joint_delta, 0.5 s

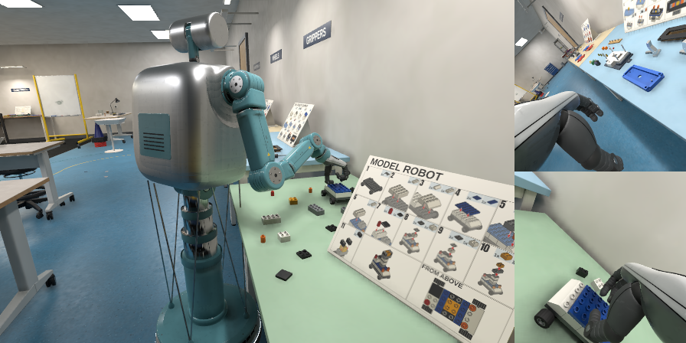R joints -6 17 13 120 -7 -76 39, 401 -427 70, 9 -7 -99, 73 -67 11, 16, tips 17 24 108, 17 66 107, 6 44 73. L joints 25 57 -22 136 27 -108 78, 410 350 209, 0 1 -100, -78 -63 -1, 75, tips 15 -2 124, 23 -92 125, 6 -92 125. Torso joints 330. Base. Camera -719 -876 458, 76 59 -27, 60 -80 -4

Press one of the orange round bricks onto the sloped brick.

R505504503520505475494495t501504499i500499500m500499501 L499500500499499501500499t500500500i500500500m500499499 B500500500
